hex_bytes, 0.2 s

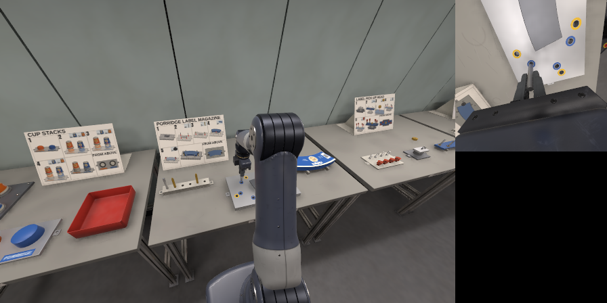R 73 592 549, 0 100 0, 24 0 -97, 11. Base. Head -14 39. Camera 1553, 0 63 78, 100 0 0

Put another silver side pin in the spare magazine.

809803812800800800FFF800800800800800
